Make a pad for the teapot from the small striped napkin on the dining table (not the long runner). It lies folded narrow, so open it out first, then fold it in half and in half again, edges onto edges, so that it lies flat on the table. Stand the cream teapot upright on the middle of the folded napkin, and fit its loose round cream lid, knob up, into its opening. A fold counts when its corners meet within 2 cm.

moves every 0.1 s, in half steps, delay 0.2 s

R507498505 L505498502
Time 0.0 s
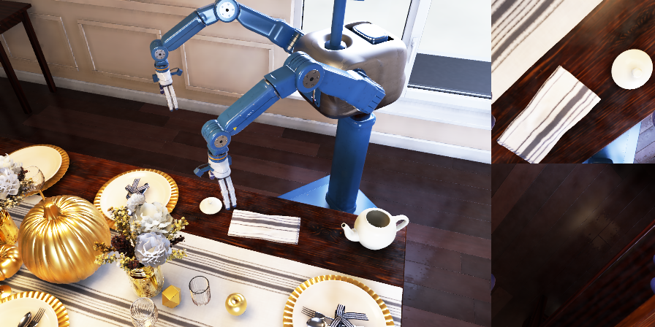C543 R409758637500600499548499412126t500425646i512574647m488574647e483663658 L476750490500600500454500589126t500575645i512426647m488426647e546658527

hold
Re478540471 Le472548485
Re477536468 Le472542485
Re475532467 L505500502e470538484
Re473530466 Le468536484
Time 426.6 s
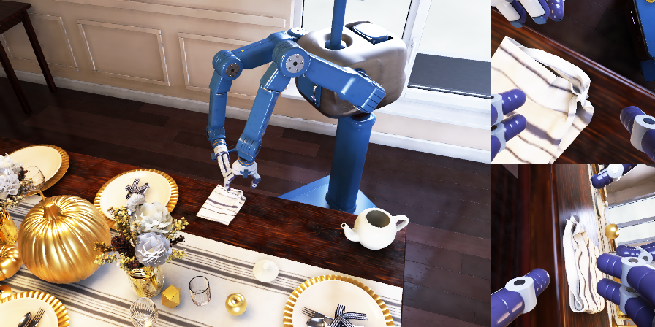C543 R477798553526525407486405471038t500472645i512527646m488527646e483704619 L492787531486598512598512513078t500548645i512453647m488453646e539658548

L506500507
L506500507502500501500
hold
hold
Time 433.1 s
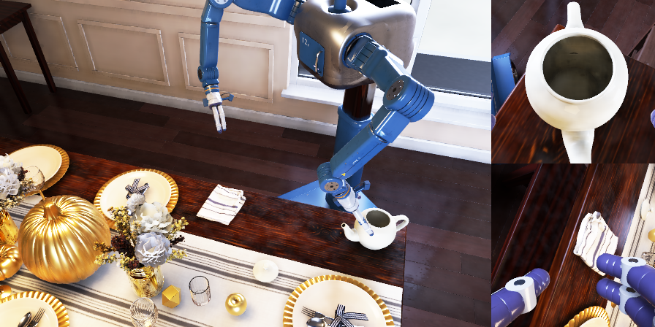C543 R469762588521570431518428433038t500472645i512527646m488527646e479642644 L593767477556582508514500401126t500575646i512426647m488426647e609651479

L514492502
Lt500503499i500497499m500497499
Lt500511493i500489494m500489494
Lt500520487i500479488m500479488
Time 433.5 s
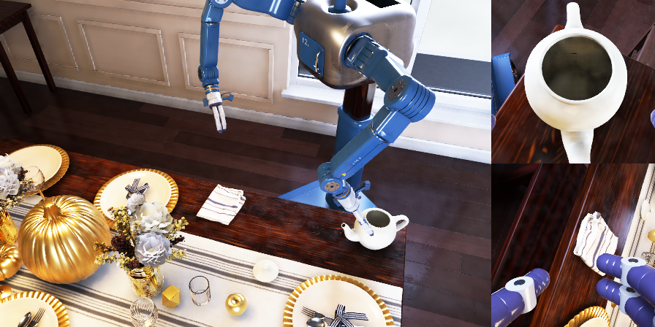C543 R469762588521570431518428433038t500472645i512527646m488527646e479642644 L593767476556582508514500401126t500575646i512426647m488426647e609651479

Lt500524482i500476484m500475484
Lt500518485i500481486m500481486
Lm500489491
Li500495496
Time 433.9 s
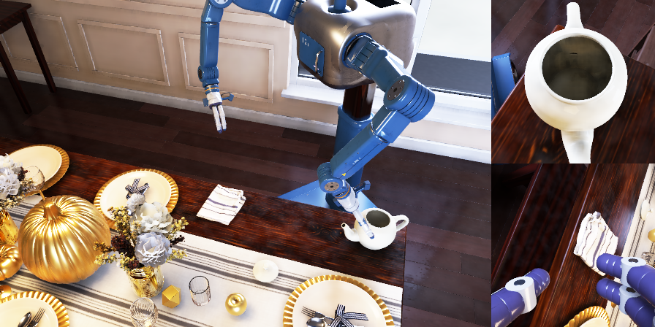C543 R469762588521570431518428433038t500472645i512527646m488527646e479642644 L593767477556582508514500401126t500600628i512401631m488401631e609651479

hold
hold
L523506503
L534524506
L541536505
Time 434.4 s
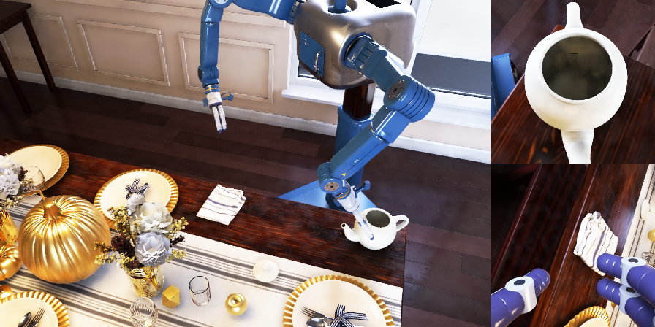C543 R469762588521569431518428433038t500472645i512527646m488527646e479642644 L593768477556582508514500401126t500602626i512398629m488398629e609652479

L543538506
L539536506
L537532505
L534528506
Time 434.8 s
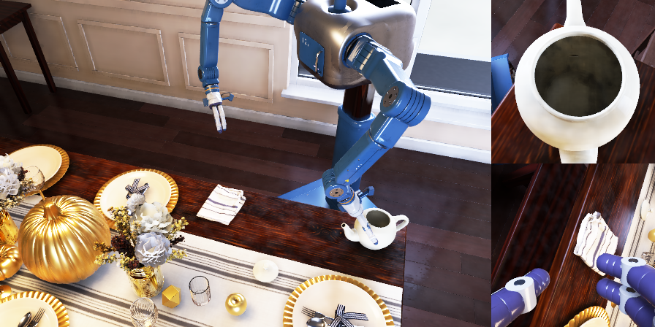C543 R469762588521570431518428433038t500472645i512527646m488527646e479642644 L599777477557582508514500401126t500602626i512398629m488398628e606656478

L533526506
L533526506
L529524504
L521512503
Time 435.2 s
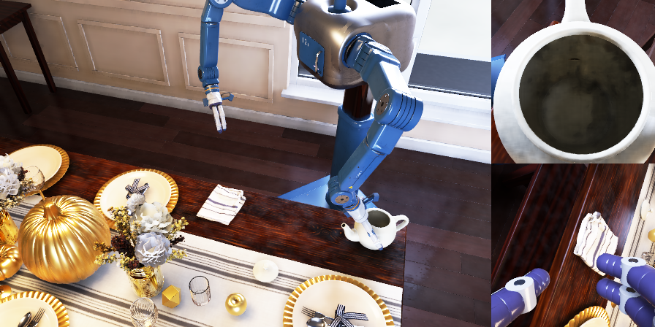C543 R469762588521570431518428433038t500472645i512527646m488527646e479642644 L605785478557582508514500401126t500602626i512398629m488398628e602660478

L514500504
hold
hold
Lt500498502i500503502m500503502
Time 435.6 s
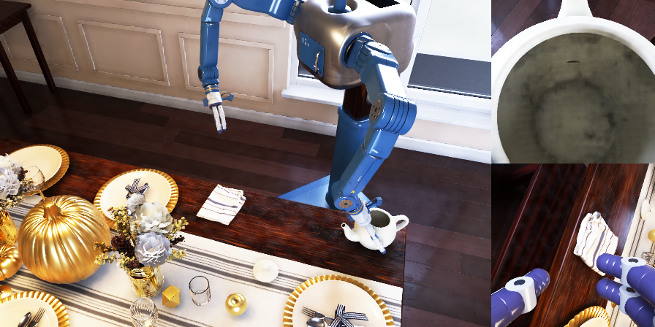C543 R469762588521570431518428433038t500472645i512527646m488527646e479642644 L606788479557582508514500401126t500602626i512398629m488398628e600662478

Lt500495505i500506504m500506504
hold
Lt500495504i500506503m500506503
Lt500494505i500506503m500506503
Li500505503m500505503
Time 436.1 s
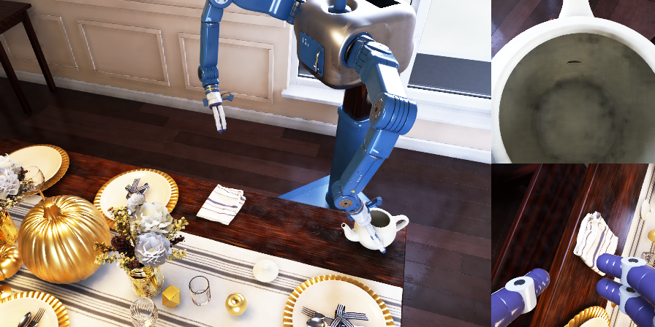C543 R469762588521570431518428433038t500472645i512527646m488527646e479642644 L606788479557582508514500401126t500597630i512404632m488404632e600662477

Lt500496504i500505504m500505504
Lt500501500i500505504m500505504
Lt500501499i500506504m500506504
Li500506504m500507504
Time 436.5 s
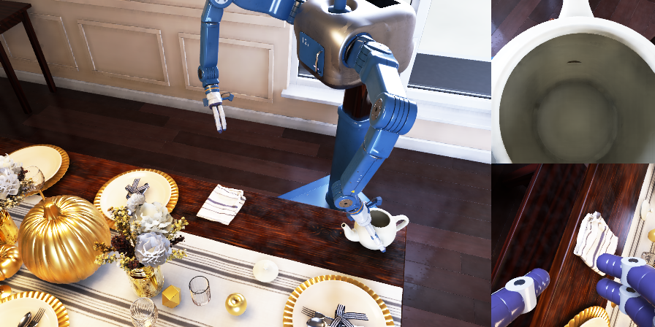C543 R469762588521570431518428433038t500472645i512527646m488527646e479642644 L606788478557582508514500401126t500593634i512410637m488410637e600662478

Li500506504m500506504
hold
Li500505503m500503502
Li500505503m500504503
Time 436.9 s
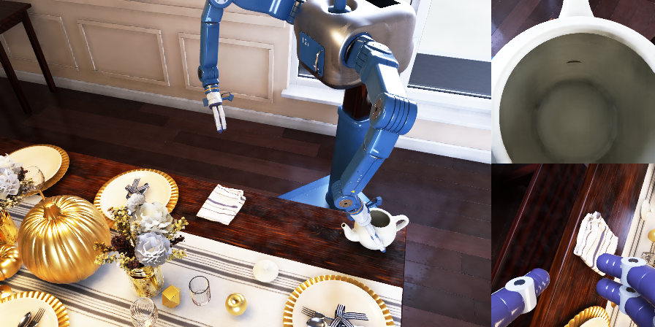C543 R469762588521570431518428433038t500472645i512527646m488527646e479642644 L606788479556582508514500401126t500594633i512416641m488416640e600662478

Li500505503m500504503
Li500504503m500504503
Li500504502m500506503
Li500505503m500507503
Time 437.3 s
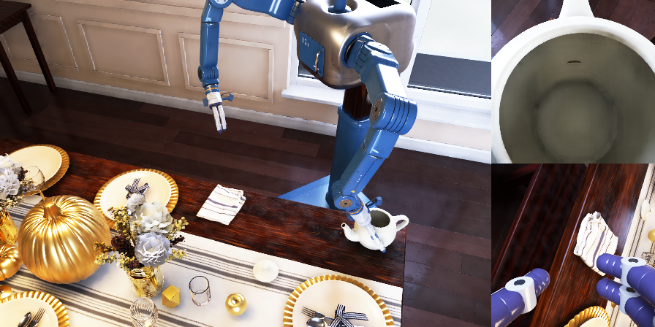C543 R469762588521570431518428433038t500472645i512527646m488527646e479642644 L606788479557582508514500401126t500594633i512421644m488420643e600662477

Li500506502m500507502
hold
Li500499500m500506500
L511494500m500505500
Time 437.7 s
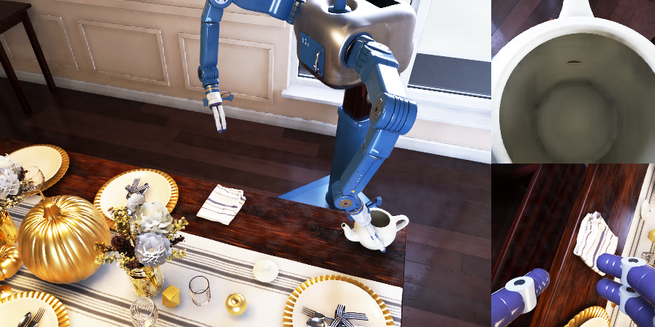C543 R469762588521569431518428433038t500472645i512527646m488527646e479642644 L606788479557582508514500401126t500594633i512425646m488430646e600662477

Lm500502500
Lt500494504i500510503m500506502
Lt500484508i500519505m500515504
Lt500475511i500528506m500524505
Lm500524505
Lt500483508i500523504m500526504
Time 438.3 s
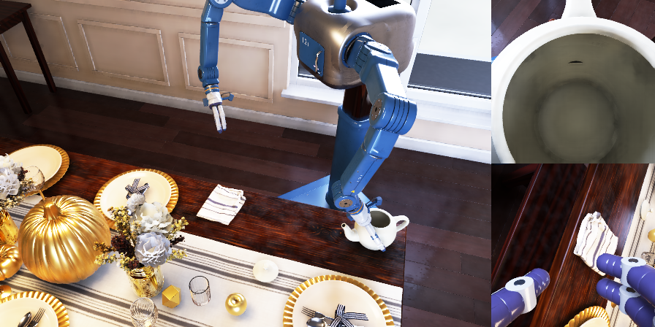C543 R469762588521569431518428433038t500472645i512527646m488527646e479642644 L606788479557582508514501401126t500582639i512432648m488433647e600662477

Lt500485507i500523504m500527504
Lm500527503
L511494500
hold
L511490500
L511482500
L510468502
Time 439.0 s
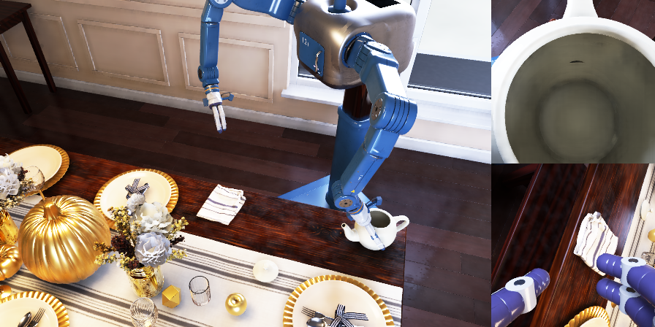C543 R469762588521569431518428433038t500472645i512527646m488527646e479642644 L606788479556582508514501401126t500583639i512433648m488434648e601662477

L507456503
L501446507
L497446507
L494456508t500484506m500525503
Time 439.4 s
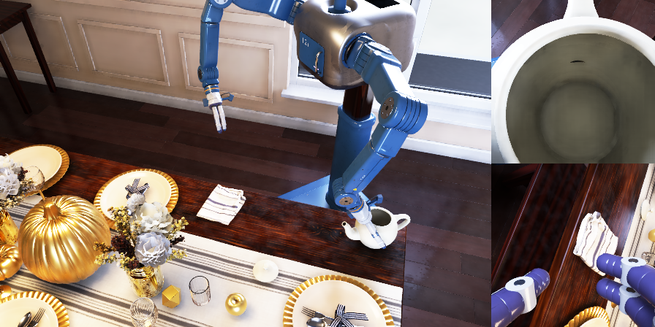C543 R469762588521570431518428433038t500472645i512527646m488527646e479642644 L606783479556582508514501401126t500584639i512433648m488435648e611660478

L494468508
L499478506
hold
hold
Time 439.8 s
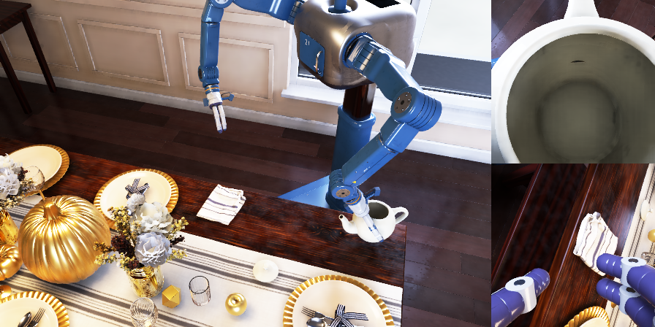C543 R469762588521570431518428433038t500472645i512527646m488527646e479642644 L602777480556582508514500401126t500584638i512434648m488435648e613658478

hold
hold
hold
L510488502t500485507
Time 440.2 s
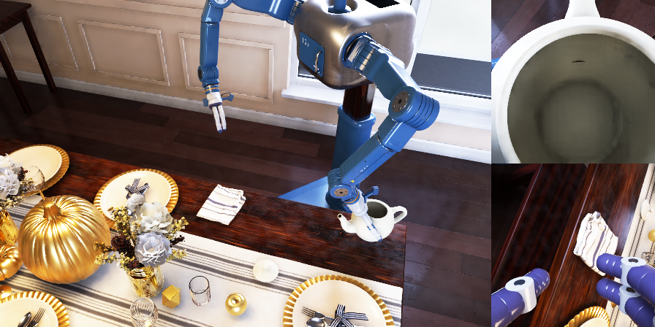C543 R469762588521570431518428433038t500472645i512527646m488527646e479642644 L602777480557582508514500401126t500584638i512434648m488436648e613658478

hold
hold
L499488506500496500500
L487488510500492500500
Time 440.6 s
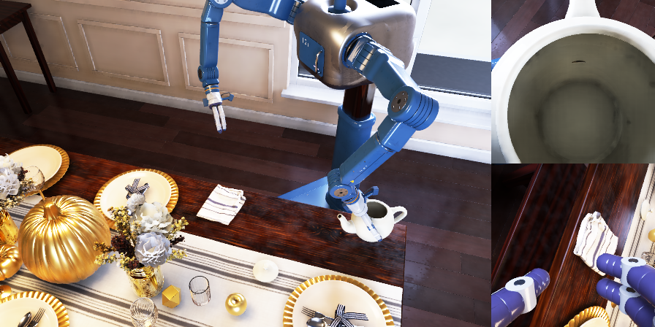C543 R469762588521570431518428433038t500472645i512527646m488527646e479642644 L602777480557582508514500401126t500585638i512434648m488436648e613658478

L480488511500488500500
L475490513500486500500
L458490516500478500500
L438490521499470502500
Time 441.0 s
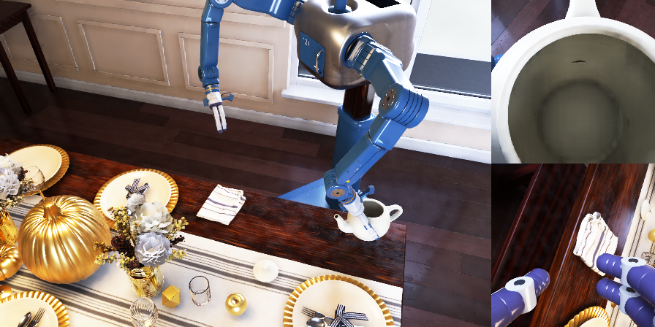C543 R469762588521570431518428433038t500472645i512527646m488527646e479642644 L597777482556582512520501402126t500585638i512435648m488436648e601654478

L422490523497466501500
L410492526499462502500
L409492528499462502500
L412492527499462502500t500485507m500524503
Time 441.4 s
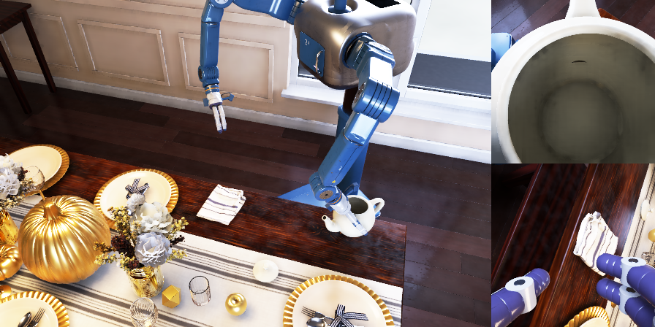C543 R469762588521570431518428433038t500472645i512527646m488527646e479642644 L579776487551582526544500410126t500585638i512435648m488436648e579652483

L414492526501462503500
L414492526501460503500
L414492526501460503500
L413492525499462502500
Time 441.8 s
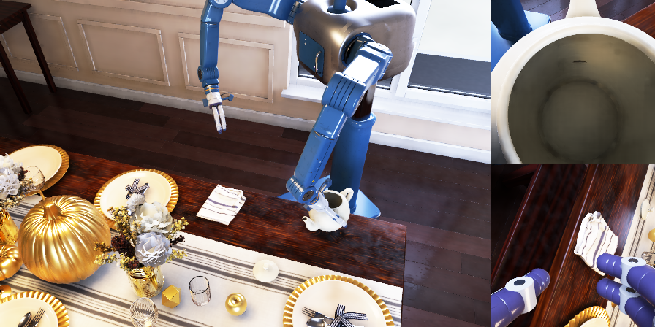C543 R469762588521570431518428433038t500472645i512527646m488527646e479642644 L561776492544582537565500424126t500585638i512435649m488436648e565653490

L412492527499460502500
L416492526501460503500
L414490526501460503500
L417490525499462502500t500486506m500524503
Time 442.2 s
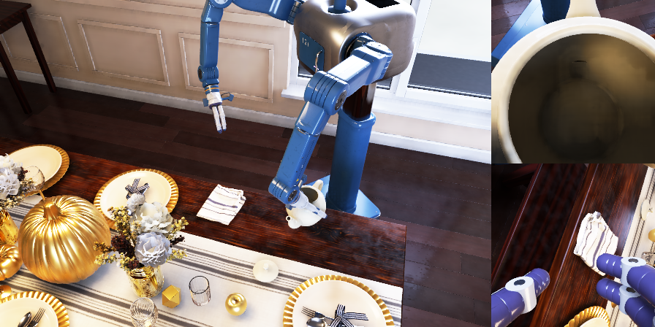C543 R469762588521570431518428433038t500472645i512527646m488527646e479642644 L541776497531582548584500445126t500585638i512435649m488436648e556656496

L417490525499460502500
L417492525501460503500
L416490526501460503500
L416490526501460503500
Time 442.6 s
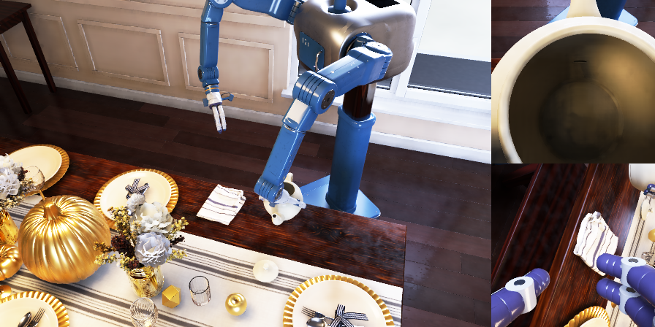C543 R469762588521570431518428433038t500472645i512527646m488527646e479642644 L522776503516582554596500471126t500586637i512436649m488437649e549659501

L417490525501460503500
L416490526501460503500
L416490526500460500500
L416488526500460500500
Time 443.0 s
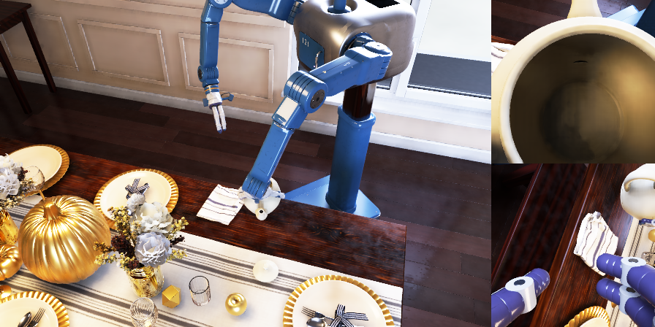C543 R469762588521570431518428433038t500472645i512527646m488527646e479642644 L500776509498582557600501503126t500586637i512436649m488437649e544661507

L416488526501460503500
L420490528501462503500
L427498527501466503500
L438504523501472503500
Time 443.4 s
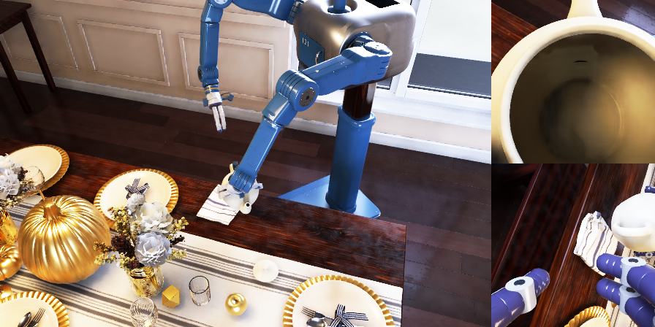C543 R469762588521570431518428433038t500472645i512527646m488527646e479642644 L481776515483582555595500530126t500586637i512436649m488437649e539664513

L465516515499482502500
L491522509
L507522505502498501500
R505498502 L512518503
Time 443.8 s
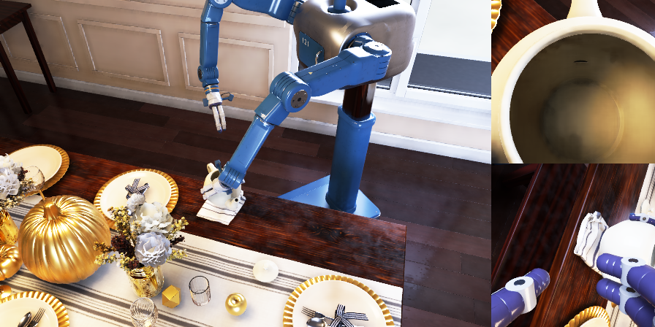C543 R469762588521570431518428433038t500472645i512527646m488527646e479642644 L471781519475582552590500543126t500586637i512436649m488437649e536671517

L514512504
L515510506
L516504509
hold
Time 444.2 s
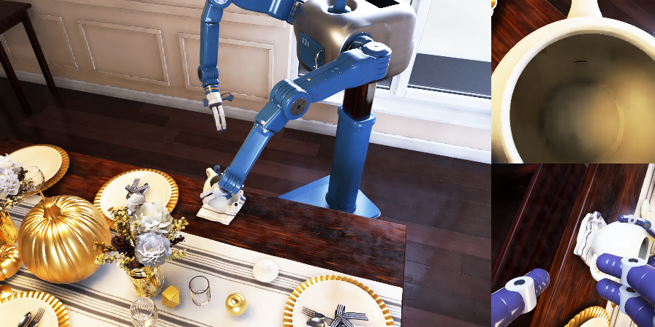C543 R469762588521570431518428433038t500472645i512527646m488527646e479642644 L470786518475581552590500543126t500586637i512436649m488437649e537677517

L516494509501500498500
hold
hold
L520496513
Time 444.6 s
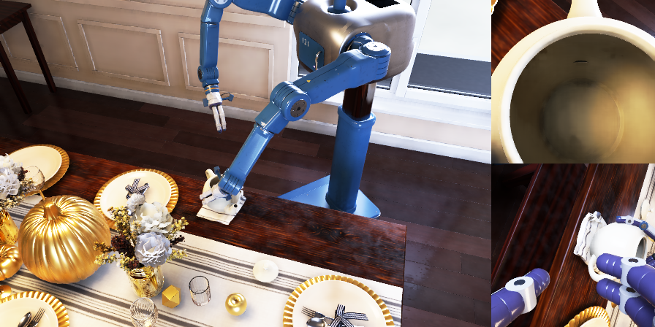C543 R469762588521570431518428433038t500472645i512527646m488527646e479642644 L470786518475582552590501543126t500586637i512436649m488437649e537677517

hold
L521496512
L521496512
L521498512
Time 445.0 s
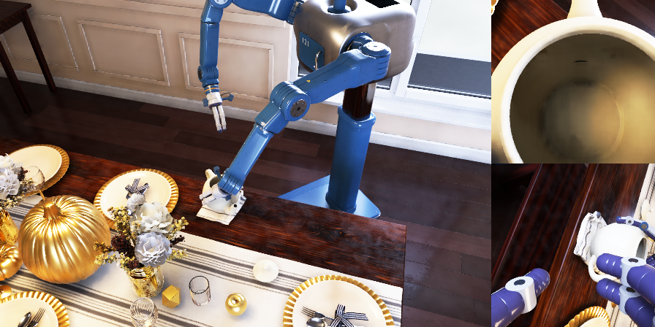C543 R469762588521570431518428433038t500472645i512527646m488527646e479642644 L470786518475582552590501543126t500586637i512436649m488437649e537677517

L520500513
L520500513
hold
hold
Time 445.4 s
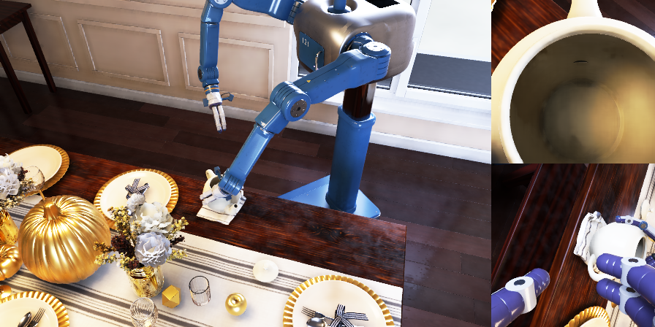C543 R469762588521570431518428433038t500472645i512527646m488527646e479642644 L470786518475582552590501543126t500586637i512436649m488437649e537677517

hold
hold
hold
L521494512
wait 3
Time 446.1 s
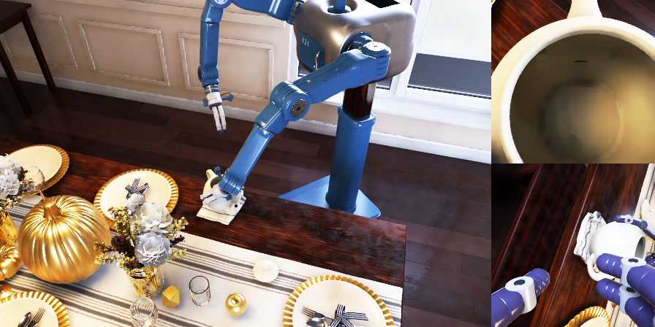C543 R469762588521570431518428433038t500472645i512527646m488527646e479642644 L470786518475582552590501543126t500586637i512436649m488437649e537677517

L520500513503500497500t500490506i500514503m500517503
Lt500497502i500505501m500506501
L519498513t500501500i500499500m500499500
Lt500502500i500497500m500497500
Lt500504499i500495500m500495501
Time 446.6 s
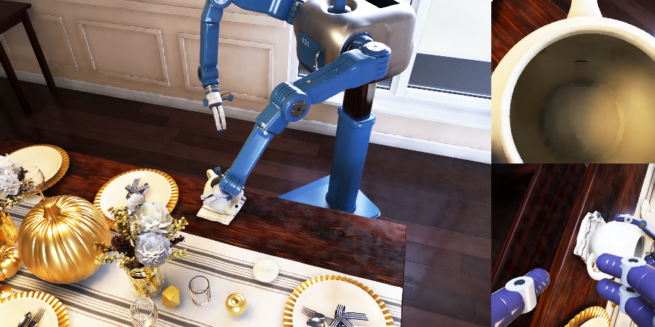C543 R469762588521570431518428433038t500472645i512527646m488527646e479642644 L471787518475581553590500543126t500588636i512434649m488436648e537678517

Lt500505497i500481491m500479491
L522504514502500496500t500514488i500469483m500469483
L520504513t500517484i500470482m500470482
Lt500510490i500480486m500479486
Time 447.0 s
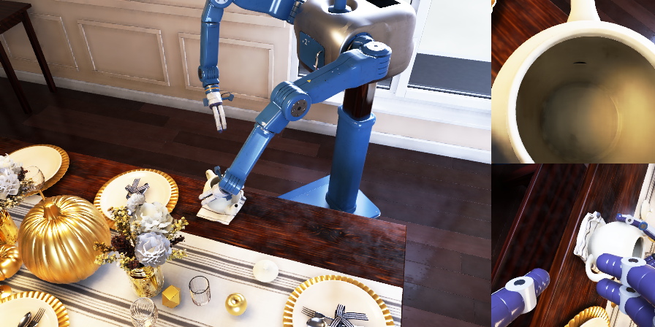C543 R469762588521569431518428433038t500472645i512527646m488527646e479642644 L470786518475581552590501543126t500594633i512418643m488419643e537677517

Lt500502498i500491493
hold
hold
L525482502
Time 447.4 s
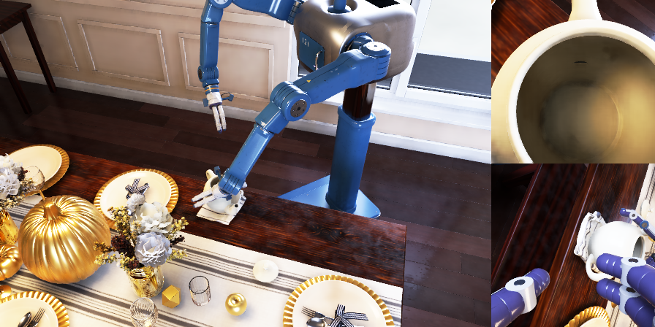C543 R469762588521570431518428433038t500472645i512527646m488527646e479642644 L470786518475582552590500543126t500602626i512398629m488398629e537677517

L530464491503500499500
L531452485500500500500
L532454486
L530442476
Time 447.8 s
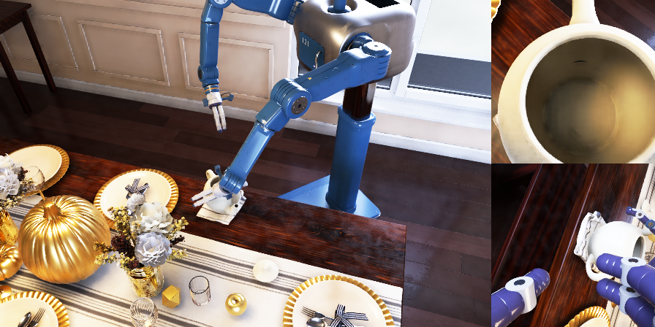C543 R469762588521569431518428433038t500472645i512527646m488527646e479642644 L472780515474582552590501543126t500602625i512398629m488398629e537670515

L531438474503500499500
L527444479
L522460486
L516478494
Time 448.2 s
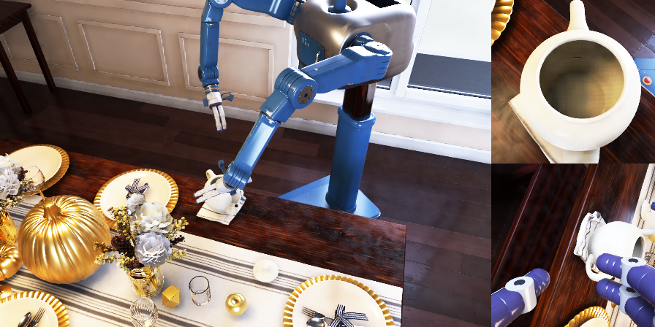C543 R469762588521569431518428433038t500472645i512527646m488527646e479642644 L476768509474581552590502543126t500602625i512398629m488398629e541658511

hold
hold
hold
L504496502
